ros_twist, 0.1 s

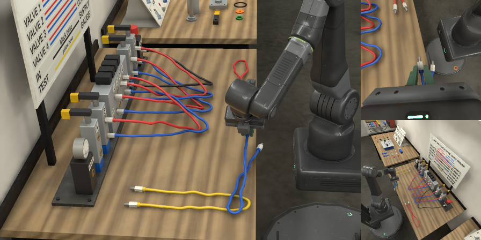R 329 150 62, -6 -50 -86, -99 12 0, 15. Base. Camera 302 1563 1025, 13 -83 -54, -99 -13 -5

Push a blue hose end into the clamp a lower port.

twist: {linear: {x: 0.009, y: -0.001, z: 0.013}, angular: {x: 0.00, y: 0.00, z: 0.00}}
gripper: {position: 0.000}
cmd_vel: {linear: {x: 0.000, y: 0.000}, angular: {z: 0.00}}
